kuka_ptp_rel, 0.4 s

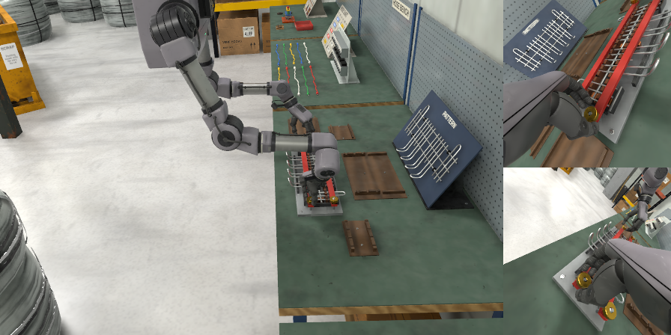R joints 17 4 69 39 -97 -108, 426 -215 67, 1 -1 -100, -30 95 -1, 36, tips 15 21 124, 23 73 125, 5 72 126, -11 40 65, -27 38 59. L joints -7 6 95 29 -58 -38, 418 251 68, -1 -1 -100, -85 53 0, 37, tips 15 -21 124, 23 -73 125, 5 -72 125, -11 -40 65, -27 -37 59. Torso joints 709. Base. Camera 341 -1437 955, -8 85 -52, 100 5 -7

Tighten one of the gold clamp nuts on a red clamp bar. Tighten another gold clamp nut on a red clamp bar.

R: PTP_REL {A1 10.08, A2 -5.65, A3 -18.68, A4 -17.91, A5 -7.13, A6 -31.98}
R: GRIP(24.8)
R: SET_thumb({thumb_x 0.2, thumb_y 6.5, thumb_z 0.0})
R: SET_index({index_x 0.2, index_y -5.4, index_z 0.2})
R: SET_middle({middle_x 0.0, middle_y -6.6, middle_z 0.1})
L: PTP_REL {A1 -2.62, A2 -9.87, A3 -3.19, A4 -34.27, A5 10.52, A6 42.15}
L: GRIP(25.8)
L: SET_thumb({thumb_x 0.0, thumb_y -6.1, thumb_z 0.0})
L: SET_index({index_x 0.2, index_y 5.9, index_z 0.0})
L: SET_middle({middle_x 0.0, middle_y 6.0, middle_z 0.1})
